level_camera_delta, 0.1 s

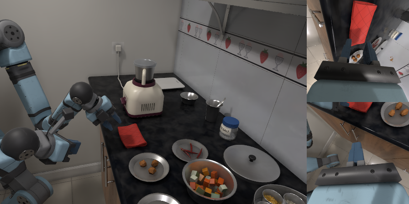R -204 447 535, 45 57 68, 84 0 -55, 0. L -116 472 724, 59 78 22, 73 -63 28, 32. Camera 558, 4 46 89, 100 -8 0

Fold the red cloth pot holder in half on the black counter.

R500500500 L495467493501500499500
